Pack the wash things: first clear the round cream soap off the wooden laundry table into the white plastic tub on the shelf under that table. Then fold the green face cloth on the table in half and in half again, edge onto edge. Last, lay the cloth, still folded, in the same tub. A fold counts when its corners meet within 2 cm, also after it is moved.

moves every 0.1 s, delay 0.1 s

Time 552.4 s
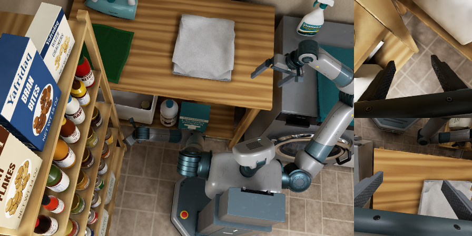C568 R613839429469595504406469511128e701823406 L456993412469592523574508567078e549973403

R500477499e500478501 L500476499e502476500
R500472499e500474501 L500472500e501473500
R500468499e499471501 L500468500e500471501
R500464499e498469500 L500465500e498469502
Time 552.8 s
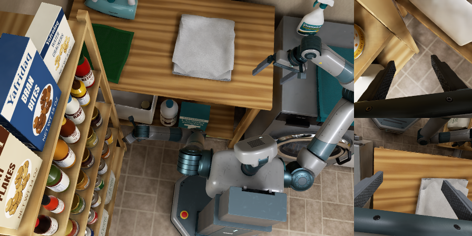C568 R613831429469595504406469511128e701816406 L456985412469592523574508567078e549966403

R500465499e498469500 L500465499e499469502
R500467498e499470500 L500467499e500469502
R500468498e499471501 L501468499e500470501
R500469499e499472501 L501469500e500471501
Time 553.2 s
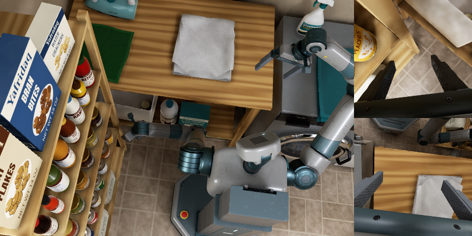C568 R613821429469595504406469511128e701806406 L456975412469592523574508567078e549956404

R500471499e499473501 L500471500e501472500
R500471499e500473501 L500471500e501472500
R500473499e500473501 L500472499e502472500
R500471499e500473501 L500471499e501471500
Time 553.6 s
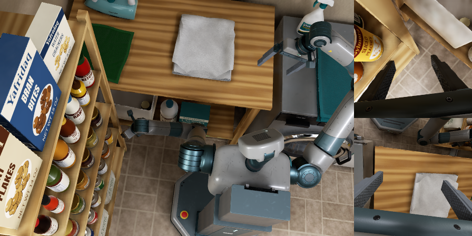C568 R613811429469595504406469511128e700797406 L456965412469592523574508567078e549947404

R500472499e500473501 L500472499e502471500
R500470499e500472501 L500470500e501471500
R500471498e500473501 L500471500e501471500
R500471498e500473501 L500471500e501471500
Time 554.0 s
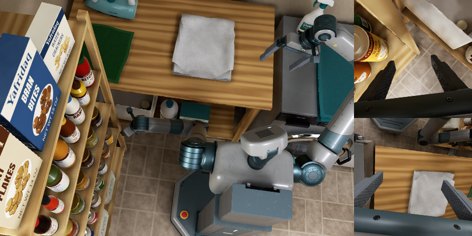C568 R613802429469595504406469511128e700788406 L456956412469592523574508567078e549938404

R500470498e500472501 L500470499e501471500
R500470499e500472501 L500471499e501471500
R500471499e500473501 L500471499e502471500
R500470499e500472501 L500470499e501471501
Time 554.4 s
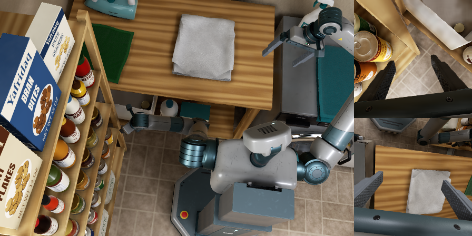C568 R613793429469595504406469511128e700778406 L456947412469592523574508567078e549929404

R500471499e500473501 L500470499e501471500
R501471499e500472501 L500471499e501471500
R501470499e500472501 L500470499e501471500
R500471499e500472501 L500471499e502471500
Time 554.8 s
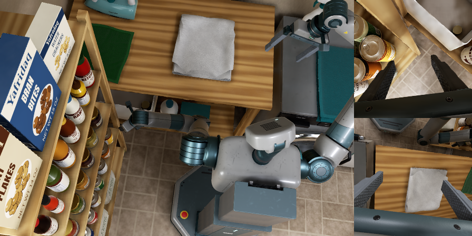C568 R613784429469595504406469511128e700769406 L456938412469592523574508567078e549920404

R500470498e499472501 L500470500e501470501
R500471498e500473501 L500471500e502471500
R500470498e500473501 L500471500e501471501
R500470499e499473501 L500470499e501471501
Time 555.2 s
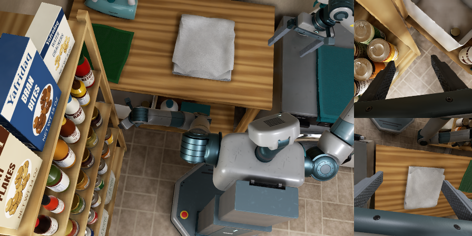C568 R613775429469595504406469511128e701760406 L456929412469592523574508567078e549910404

R500471499e500473501 L500472499e502471500
R500470499e500472501 L500470499e501471500
R500471499e500472501 L500471499e502471500
R500470498e500472501 L500470499e501471500
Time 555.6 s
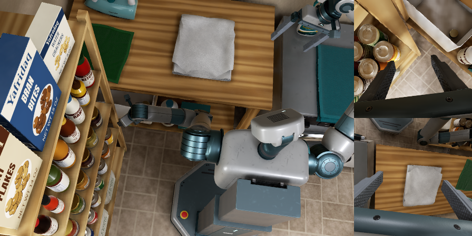C568 R613766429469595504406469511128e701751406 L456920412469592523574508567078e549901404

R500470498e500472501 L500470499e501471500
R500471498e500472501 L500470499e501471500
R500471499e500473501 L500470499e502471500
R500470499e500472501 L500470499e501470501
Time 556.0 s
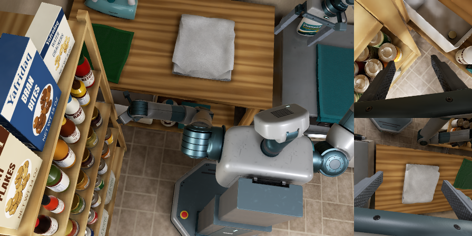C568 R613757429469595504406469511128e701742406 L456911412469592523574508567078e549892404

R501470499e500472501 L500470499e501470501
R501471498e500472501 L500471499e502470500
R500473498e501474502 L500473499e503471499
R500477498e502476502 L500477499e505472498
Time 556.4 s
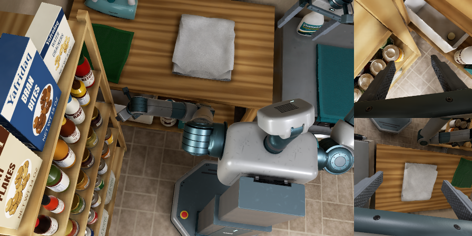C568 R613748429469595504406469511128e701732406 L455902412469592523574508567078e549883404

R500481499e501481502 L501482499e505477498
R500486499e501486501 L501486499e503484499
R500490499e500492501 L500490499e502490500
hold
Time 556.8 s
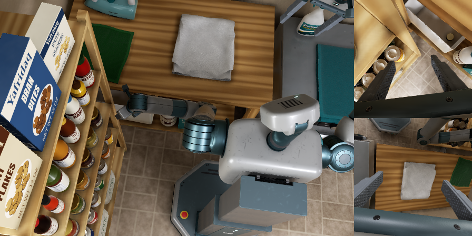C568 R613742429469595504406469511128e701725406 L456896412470592523574508567078e550875403

hold
hold
hold
Le502496506
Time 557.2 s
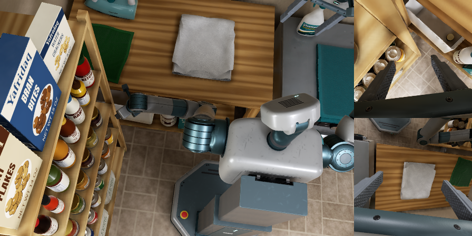C568 R613741429469595504406469511128e701724406 L456895412469592523574508567078e550874403

Le505488518
Le507478530
Le507471538
Le507466541
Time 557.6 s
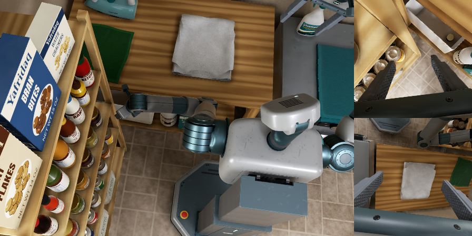C568 R613741429469595504406469511128e701724406 L455895412469592523574508567078e551871407

Le505464541
Le503461540
Le501460539
Le499458538
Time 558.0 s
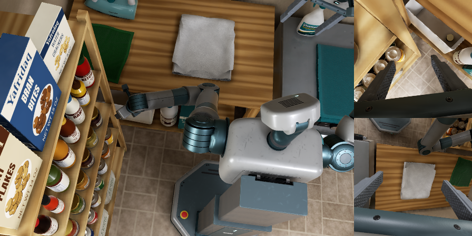C568 R613741429469595504406469511128e701724406 L456895412469592523574507567078e552861419

Le497457537
Le495455536
Le494457532
hold
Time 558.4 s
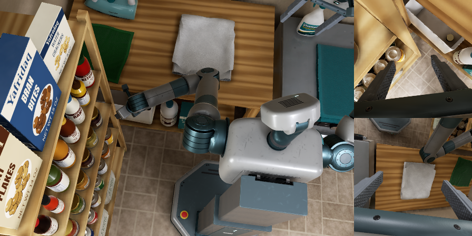C568 R613741429469595504406469511128e701724406 L455895412469592523574508567078e551848431

hold
hold
hold
hold
